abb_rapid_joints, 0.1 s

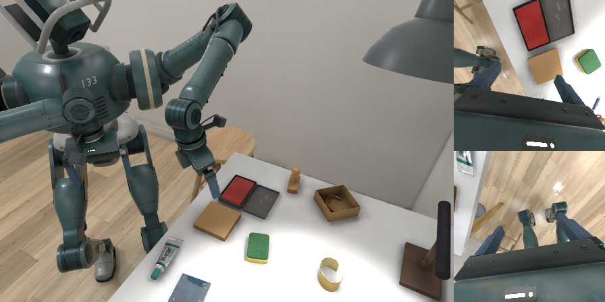R joints 101 5 -82 98 -78 97 -85, 346 64 131, 0 0 -100, 0 -100 0, 110. L joints -32 135 30 114 -65 77 -35, 396 309 113, -5 20 -98, 98 20 0, 110. Torso joints 222. Camera 992 192 679, -75 22 -62, 28 96 0
T_ROB_R: MoveAbsJ [100.9,4.6,-82.1,98.5,-78.0,96.9,-84.6], vmax, fine, tool0;
T_ROB_R: g_MoveTo 110.0;
T_ROB_L: MoveAbsJ [-31.7,134.9,30.3,113.8,-65.2,77.4,-34.9], vmax, fine, tool0;
T_ROB_L: g_MoveTo 110.0;
Set_torso [222.2];

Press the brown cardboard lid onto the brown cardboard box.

T_ROB_R: MoveAbsJ [100.9,4.6,-82.0,98.4,-77.8,97.0,-84.6], vmax, fine, tool0;
T_ROB_L: MoveAbsJ [-37.2,135.8,33.7,108.9,-65.7,80.1,-27.1], vmax, fine, tool0;
Set_torso [220.9];
